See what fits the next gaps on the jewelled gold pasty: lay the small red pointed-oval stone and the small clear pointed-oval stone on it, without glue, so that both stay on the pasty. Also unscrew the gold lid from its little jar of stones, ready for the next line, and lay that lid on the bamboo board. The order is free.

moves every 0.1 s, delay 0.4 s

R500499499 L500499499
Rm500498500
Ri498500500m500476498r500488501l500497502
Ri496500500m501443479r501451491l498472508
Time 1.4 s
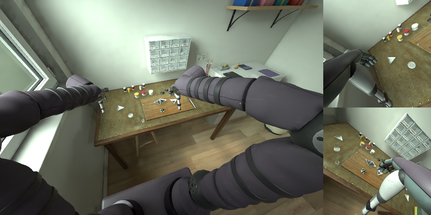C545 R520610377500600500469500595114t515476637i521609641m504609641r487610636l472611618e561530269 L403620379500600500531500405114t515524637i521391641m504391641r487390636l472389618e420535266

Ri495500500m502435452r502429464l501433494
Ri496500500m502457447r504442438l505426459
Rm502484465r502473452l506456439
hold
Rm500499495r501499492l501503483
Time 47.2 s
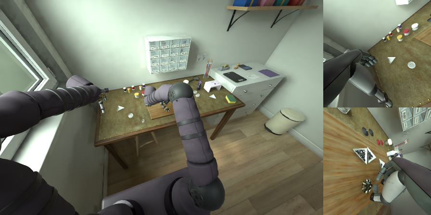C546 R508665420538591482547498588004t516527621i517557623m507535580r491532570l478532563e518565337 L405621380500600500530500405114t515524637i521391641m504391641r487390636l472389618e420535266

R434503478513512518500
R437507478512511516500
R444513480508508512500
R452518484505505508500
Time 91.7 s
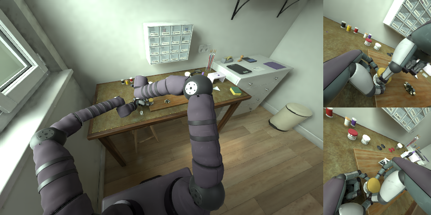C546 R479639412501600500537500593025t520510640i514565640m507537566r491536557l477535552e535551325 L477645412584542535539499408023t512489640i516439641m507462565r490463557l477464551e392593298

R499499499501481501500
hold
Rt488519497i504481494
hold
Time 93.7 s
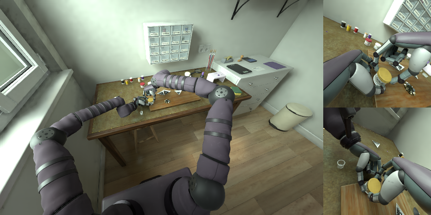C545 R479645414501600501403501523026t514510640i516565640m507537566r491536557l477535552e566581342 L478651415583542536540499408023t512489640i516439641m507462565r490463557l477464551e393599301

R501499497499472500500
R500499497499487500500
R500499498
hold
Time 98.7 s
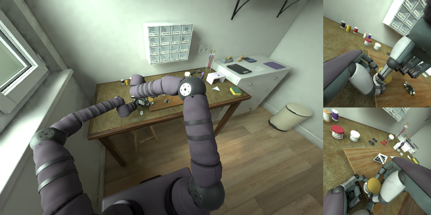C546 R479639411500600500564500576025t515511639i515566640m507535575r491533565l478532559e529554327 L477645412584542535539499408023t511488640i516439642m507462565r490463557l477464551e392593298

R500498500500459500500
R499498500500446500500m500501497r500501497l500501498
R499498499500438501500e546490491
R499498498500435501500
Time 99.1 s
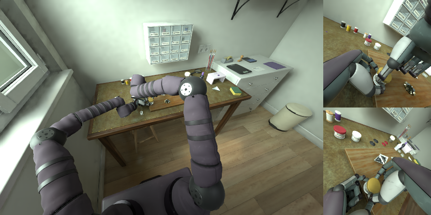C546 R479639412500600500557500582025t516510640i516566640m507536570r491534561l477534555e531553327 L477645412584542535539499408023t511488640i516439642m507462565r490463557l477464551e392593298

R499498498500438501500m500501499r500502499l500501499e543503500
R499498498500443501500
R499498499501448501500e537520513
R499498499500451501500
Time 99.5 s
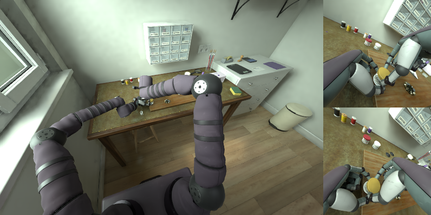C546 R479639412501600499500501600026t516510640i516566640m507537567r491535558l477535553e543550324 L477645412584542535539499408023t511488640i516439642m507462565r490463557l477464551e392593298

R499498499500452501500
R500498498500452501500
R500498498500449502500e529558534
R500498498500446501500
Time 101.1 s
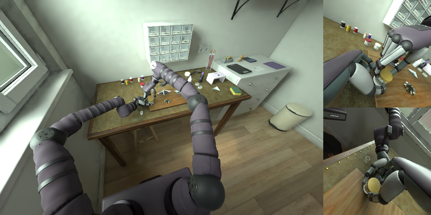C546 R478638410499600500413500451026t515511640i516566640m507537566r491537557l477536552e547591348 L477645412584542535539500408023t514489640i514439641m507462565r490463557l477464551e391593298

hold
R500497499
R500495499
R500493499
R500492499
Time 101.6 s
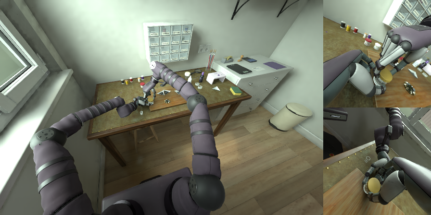C545 R479645413500600500414500450026t515511640i516566640m507537566r491537557l477536552e548597351 L478652415583542536540500408023t514489640i514439641m507462565r490463557l477464551e393600301

R500492499
R500492499
hold
hold
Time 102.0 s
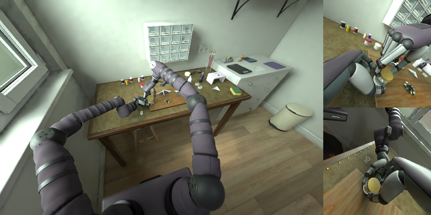C545 R479643413500600500414500450026t515511640i516566640m507537566r491537557l477536552e547597351 L478652415583542536540500408023t514489640i514439641m507462565r490463557l477464551e393600301

hold
hold
R506495498500501500500e505502500 Lt501488499i502511497
R513492498500504500500e514499499 Lt500497500i500503499
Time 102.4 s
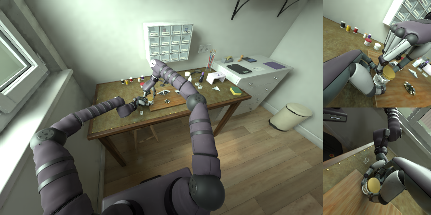C545 R479641414500600500414500450026t515511640i516566640m507537566r491537557l477536552e547596351 L478652415583542536540500408023t514489640i514439641m507462565r490463557l477464551e393600301

R519492497500514500500e534493495 Lt500502500i500499500
R521494496500524500500e549486488 Lt500503500i499496500
R520497495500533500500e556480483 Lt500506500i500491500m500501502r500501501l500501501
R519499494500537500500e554476478 Lt501509500i501484499m500501507r500502506l500502505
R517501494500538500500 L502496498498500504500t501503500i501489499m500503509r501504508l501503505
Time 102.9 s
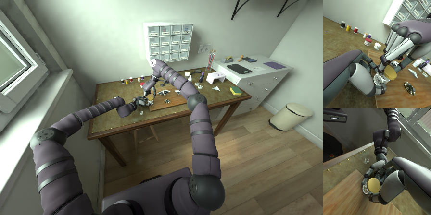C546 R480634410500600500412500453026t515511640i516566640m507537566r491537557l477536552e550589347 L477645412584542535539500408025t514490640i514439642m507462565r490463557l477464551e391593298

R517502495500538501500 L503493498497500508500t501496499m500502509r501503508l500503509
R516502495500537501500 L503491498495501511500t500493500i500501500m500501507r500502506l500502508
R516502495500537501500 L502489498495500512500i500501500m500500505r500501504
R515501495500537501500 L500487499497500509500t500498500r500500503l500500501
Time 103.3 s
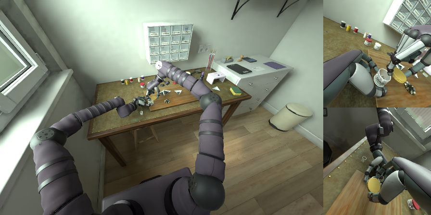C545 R487639412501600500401501484026t515511640i516566640m507537566r491537557l477536552e568588344 L478652415583542536540500408039t514499640i515426641m507464570r491465561l478466554e394599301

R516501495500537500500 L497489500499499506500
R516502495501538500500
R516505495501538500500e489455467
R513512496501531501500
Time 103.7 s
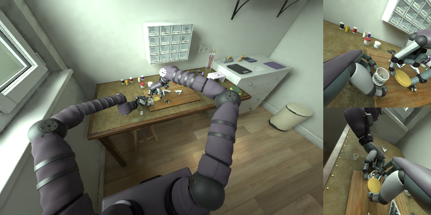C545 R492640411501600499403501525026t515511640i516566640m507537566r491537557l477536552e576576335 L479651414578553532539499408032t515492640i515424641m507465579r491468569l478469563e408579302

R509521496500522501500t502514498
R505526498500512500500
R502525498500506500500
R501518499i501488497
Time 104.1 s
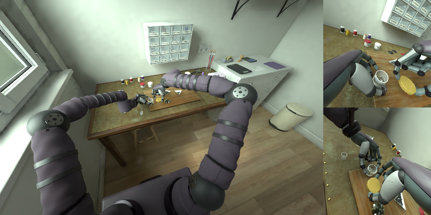C545 R496641410501600499418501557026t515511640i516566640m507537566r491537557l477536552e575564327 L478649414576556533539500408032t515492639i515424641m507465579r491468570l478469562e411575301

R500511499
R500505499
Rt500513499i500486496
L500499499
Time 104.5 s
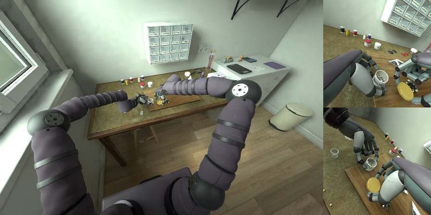C545 R499649410500600499431501572026t516511639i516566640m507537566r491537557l477536552e571560324 L478649415576556533539500408032t515492639i515424641m507465579r491468570l478469562e412575302

hold
hold
Rt500511499i502489497 L500498499t500498500i500504500
Rt500505500i501496499 L500497499t500497500i500505500
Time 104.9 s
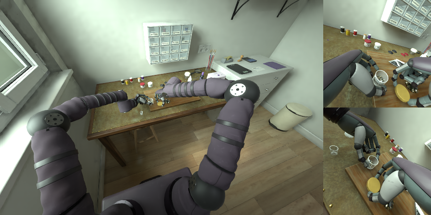C545 R499651410500600499431500573026t516511640i515567641m507537566r491537557l477536552e571560324 L478649414576556533539500408032t515492639i515424641m507465579r491468570l478469562e412575302

R500496499t500499500i500501500 Lt500497500i500505500
R500490499t500497500i499503500 Lt500497500i500505500
R501479499t500496500i499505500 Li500505500
R502468499t500490500i500514500m500499505r500498505l500498504 Lt500498500i500505500
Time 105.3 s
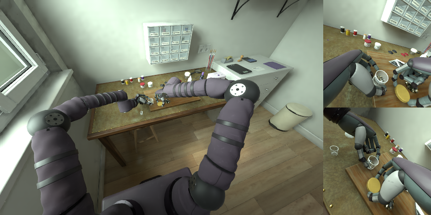C545 R499651410500600499431500573026t516510640i515566640m507537566r491537557l477536552e571560324 L478649415576556533539500408028t515490639i515428641m507465579r491468570l478469562e412574302

R504456498t499494500i501511500m500498509r500496508l500498505 L500499498t500497500i500505500
R508447497500501500500t499499500m500498509r500496508l500498505 Lt500500501i500501500
R517441497500505500500m500499507r500499506l500499506 Lt500495499i500505498m500500499r500500499l500499499
R527439496500510499500m500500505r500499505l500498505 Lt501489499i501510497m500500496r500500496l500499497
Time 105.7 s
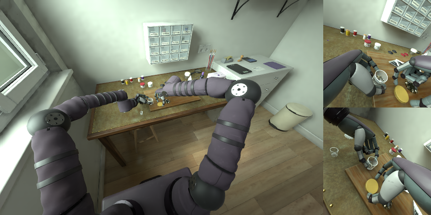C545 R499647410500600499431500573036t516504640i514574641m507537567r491536558l477535553e571559323 L478649415576556533539500408023t515488639i515433641m507465579r491468570l478469562e413574301

R538440496500515499500l500499504e503478466 Lt501486498i502513496
R543442496500518499500 Lm500500496r500500496l500500497
R541451497500517500500r500500501 Lt500486498i501514496m500500496r500499496l500499497
R533461497500514500500 Lt501486498m500500496l500499497
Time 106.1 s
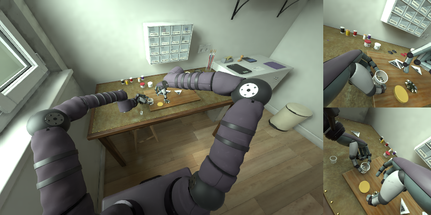C545 R502632409500600500433500575040t515503640i515581641m507535577r491533567l478533560e573555318 L478649414576556533539500408022t515487640i515435640m507465579r491468569l478468562e412574301

R520475498 Lm500500496r500499497l500499497
R511486498 Lm500500496r500499497l500499497
R504494499500502499500m500500501
Lm500499497r500499497l500499497
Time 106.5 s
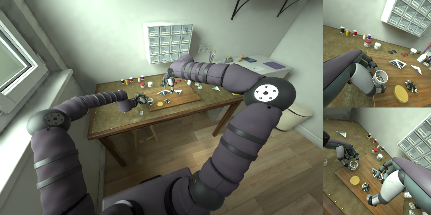C545 R516613409500600500449500586039t515503640i515581641m507535579r491532570l478532562e573547305 L478648414576556533539500408020t515486640i515436640m507465572r491467563l478467557e412574301

hold
Lm500498498r500499498l499499498
L500498499
L500494499
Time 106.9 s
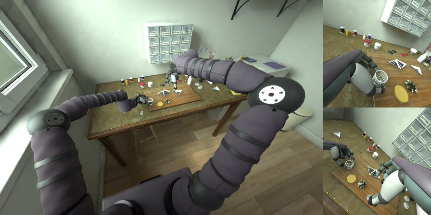C545 R519610409500600500453500588039t515503640i515581641m507535580r491532570l478532562e573546303 L478648414576556533539500408021t515486640i515436640m507465568r491466560l478466554e412574301

L499488500500499500500
L493483507500496500500
L485481517500492500500
L474486529500487500500
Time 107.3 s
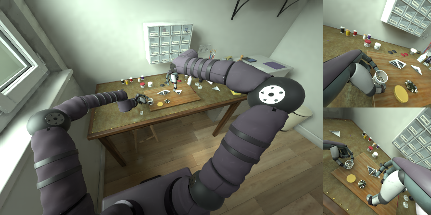C545 R519610409501600500453500588039t515503640i515581641m507535580r491532570l478532562e572546303 L478648414576556533539500408022t515486640i515436640m507463566r491465558l477465552e413573301

L467491538500483500500
L462497544500479500500
L461499547500478500500
L461500546500478500500
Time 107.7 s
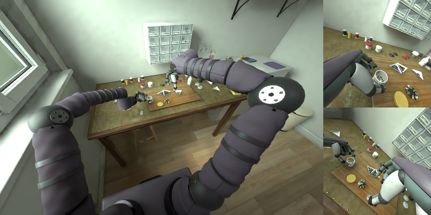C545 R519610409501600500453500588039t515503640i515581641m507535580r491532570l478532562e572546303 L474643419574556537545500411022t515486640i515436640m507463566r491465558l477465552e421568301

L463498545501479501500e585521524
L465495544501480501500e586534523
L466494543502480501500
L467494542501480501500
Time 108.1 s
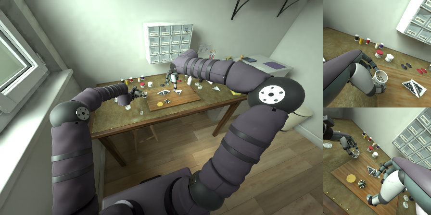C545 R519610409501600500453500588039t515503640i515581641m507535580r491532570l478532562e573546303 L461644434564556552564498423022t515486640i515436640m507463566r491465558l477465552e437569307

L467494542502480501500
L470494542502481501500
L476501540501483501500
L481511535501486501500
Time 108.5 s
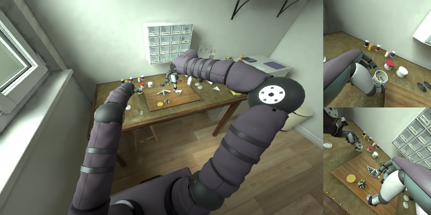C545 R519610409501600500453500588039t515503640i515581641m507535580r491532570l478532562e572546303 L448644449552556564579498438022t515486640i515436640m507463566r491465558l477465552e462582315

L489522526500490500500
L493526517
L496525509
L497519505501499500500
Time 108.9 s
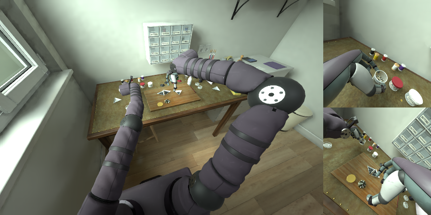C545 R519610409501600500453500588039t515503640i515581641m507535580r491532570l478532562e572546303 L438643462539556573589500453022t515486640i515436640m507463566r491465558l477465552e467609322

L497514502
L498509500
hold
hold
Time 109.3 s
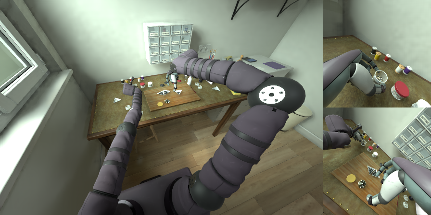C545 R519610408501600500453500588039t515503640i515581641m507535580r491532570l478532562e572546303 L436650467535556575591500458022t515486640i515436640m507463566r491465558l477465552e457622324

hold
Lt500486498r500499500
hold
L498500497
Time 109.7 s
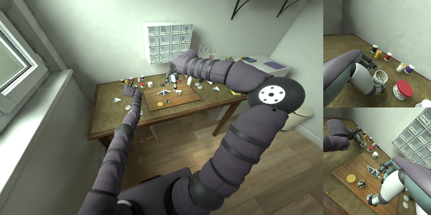C545 R519610409501600500453500588039t515503640i515581641m507535580r491532570l478532562e572546303 L436653468535556575591500458022t515486640i515436640m507463566r491465558l477465552e454625324

hold
L498500497
hold
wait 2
Lt500493499i501507498
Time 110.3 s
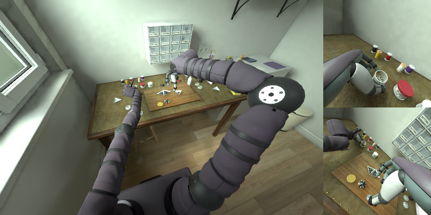C545 R519610409501600500453500588039t515503640i515581641m507535580r491532570l478532562e572546303 L436653468535556575591500458022t515486640i515436640m507463566r491464558l477465552e455625324

Lt499500500i500501500
Lt500502500i500498500
Lt500504500i500496500
Lt500509500i500487500m500501503r500501503l500501503
Lt500518500i500478500m500501507r500503507l501503506
Lt500512500i500483500m500501507r500504508l501503507
Lm500500508r500502507l501501506
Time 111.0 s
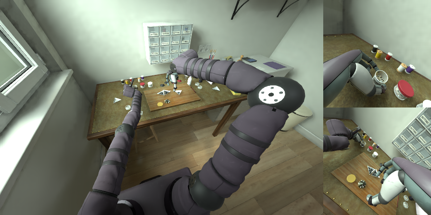C545 R519610409501600500453500588039t515503640i515581641m507535580r491532570l478532562e572546303 L435653468535556575591500458026t515489640i515434641m507463566r491464558l477465552e455625324

Lm500501507r500501505l500501504
Lt500499500l500500503
L498496495r500500502
L496491491m500500501l500500501
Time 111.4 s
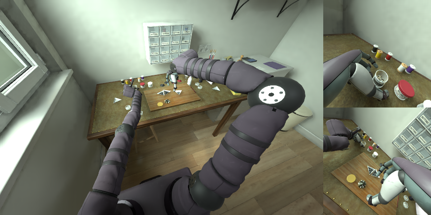C545 R519610409501600500453500588039t515503640i515581641m507535580r491532570l478532562e572546303 L435653468535556575591500458050t515504640i515413641m507464574r491468566l478468559e455625324

L493484485
L491479479
L489476474
L488474471
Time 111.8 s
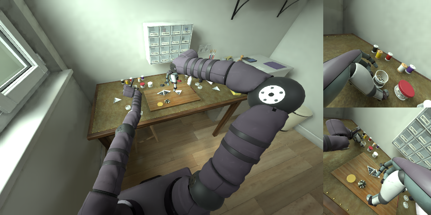C545 R519610409501600500453500588039t515503640i515581641m507535580r491532570l478532562e572546303 L435652467535556575591500458049t515503640i515413641m507465579r491468570l478468562e458623324

L488469471
L489461471
L490454472
L491448473
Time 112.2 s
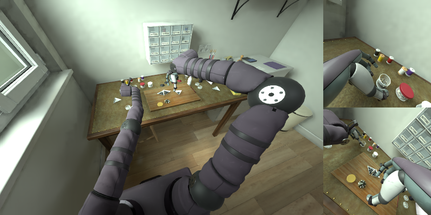C545 R519610409501600500453500588039t515503640i515581641m507535580r491532570l478532562e572546303 L432646461535556575591500458049t515503640i515413641m507465580r491468570l478468562e466613323

L491450476
L492457480e502469486
L494469485e501480491
L496482491e501490495
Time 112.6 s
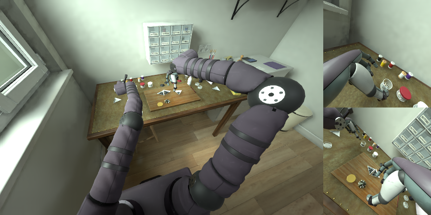C545 R519610409501600500453500588039t515503640i515581641m507535580r491532570l478532562e572546303 L428632452535556576591500458049t515503640i515413641m507465580r491468570l478468562e471591317

Le500496498
hold
hold
hold
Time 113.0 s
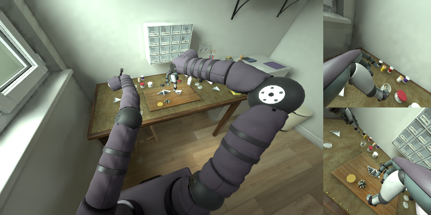C545 R519610409501600500453500588039t515503640i515581641m507535580r491532570l478532562e572546303 L427621447535556575591500458049t515503640i515413641m507465580r491468570l478468562e472582313

hold
hold
L500498500
hold
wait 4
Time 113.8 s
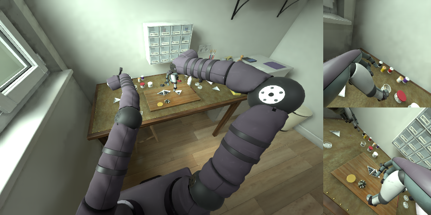C545 R519611409501600500453500588039t515503640i515581641m507535580r491532570l478532562e572546303 L426620447535556575591500458049t515503640i515413641m507465580r491468570l478468562e472582313

hold
hold
hold
hold
